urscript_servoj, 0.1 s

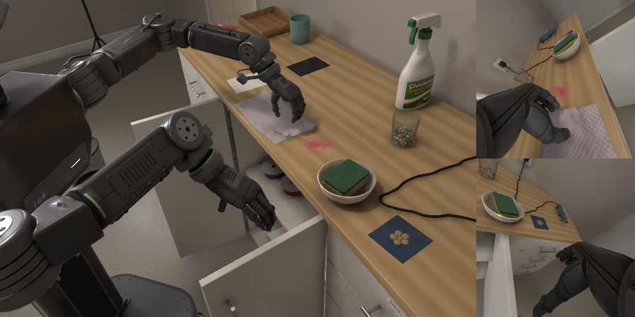R joints 103 16 -96 97 -115 81 -97, 548 26 1015, 0 0 -100, 100 0 0, 81, tips 13 -10 103, 18 89 104, 3 90 105, -11 90 102, -24 88 86. L joints 110 85 -116 96 95 -48 -7, 503 457 936, -1 0 -100, -97 26 1, 40, tips 12 -13 105, 18 -65 106, 3 -65 106, -11 -66 103, -23 -67 92. Torso joints 681. Camera 773 -417 1562, -35 69 -64, 93 35 -13
servoj([1.7893, 0.2866, -1.6686, 1.6860, -2.0091, 1.4112, -1.6866]) # right
rq_move(0) # right
set_thumb([0.013, -0.010, 0.103]) # right
set_index([0.018, 0.089, 0.104]) # right
set_middle([0.003, 0.090, 0.105]) # right
set_ring([-0.011, 0.090, 0.102]) # right
set_little([-0.024, 0.088, 0.086]) # right
servoj([1.9278, 1.4893, -2.0316, 1.6733, 1.6569, -0.8314, -0.1164]) # left
rq_move(130) # left
set_thumb([0.012, -0.013, 0.105]) # left
set_index([0.018, -0.065, 0.106]) # left
set_middle([0.003, -0.065, 0.106]) # left
set_ring([-0.011, -0.066, 0.103]) # left
set_little([-0.023, -0.067, 0.092]) # left
set_torso([0.681])

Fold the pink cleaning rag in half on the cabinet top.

servoj([1.8756, 1.4375, -1.9874, 1.4759, 2.0451, -0.9516, -0.7615]) # left
set_thumb([0.013, -0.014, 0.105]) # left
set_ring([-0.011, -0.067, 0.103]) # left
